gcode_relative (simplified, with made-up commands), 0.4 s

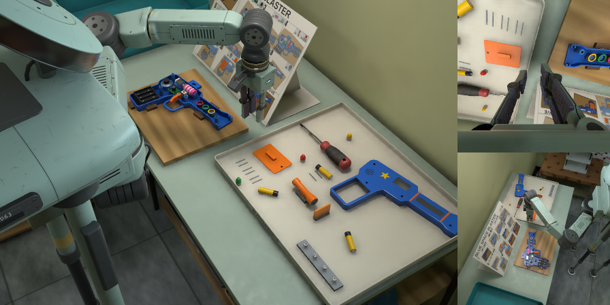R 642 53 105, -1 1 -100, -12 99 1, 26. Base. Camera -41 -734 1004, 43 56 -71, 78 -62 -3

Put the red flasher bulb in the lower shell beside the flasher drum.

G91 G1 X31.9 Y-94.4 Z-8.2 A0.0 B-0.1 C-0.4 S25.6
